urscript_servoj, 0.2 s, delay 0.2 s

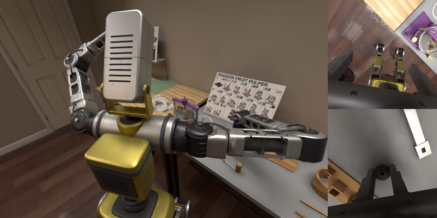R joints 83 84 -103 116 -100 73 3, 339 -380 27, 0 0 -100, -51 86 0, 28. L joints 132 33 -88 86 -54 115 -118, 375 150 437, 0 0 -100, 0 -100 0, 110. Torso joints 363. Base. Camera -339 -269 704, 78 31 -54, 31 -95 -10
servoj([1.4513, 1.4585, -1.8010, 2.0228, -1.7429, 1.2700, 0.0598]) # right
rq_move(190) # right
servoj([2.3104, 0.5778, -1.5403, 1.5049, -0.9344, 2.0108, -2.0560]) # left
rq_move(0) # left
set_torso([0.363])
set_base([0.000, 0.000, 0.0000])

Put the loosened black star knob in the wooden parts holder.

servoj([1.4251, 1.4472, -1.8136, 2.0053, -1.7585, 1.2317, 0.0628]) # right
rq_move(255) # right
servoj([2.3097, 0.5766, -1.5409, 1.5033, -0.9350, 2.0109, -2.0568]) # left
set_base([0.000, 0.000, -0.0002])
